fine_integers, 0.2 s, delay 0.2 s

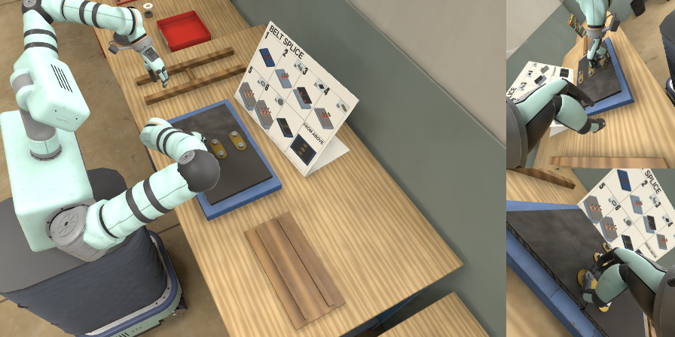R 444 12 896, 3 0 -100, 99 14 3, 6, tips 15 27 90, 15 54 92, 5 38 53. L 426 248 1000, 0 -1 -100, -43 90 -1, 17, tips 13 -19 104, 13 -60 105, 5 -37 62. Base. Camera 287 -716 1887, 25 50 -83, 90 -44 0
44427,1191,89558,20419,23626,281,576,1537,2744,9005,1502,5384,9189,514,3776,5282,42639,24755,100000,-6921,30630,-113,1733,1297,-1857,10416,1258,-6050,10524,538,-3650,6208,0,0,0

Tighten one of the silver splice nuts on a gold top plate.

44480,1168,89514,21102,23004,249,0,1828,3962,8397,1667,4292,8644,516,3778,5273,42642,24720,100009,-6917,30626,-95,1723,1332,-1812,10415,1254,-6033,10523,535,-3649,6156,1,-2,0
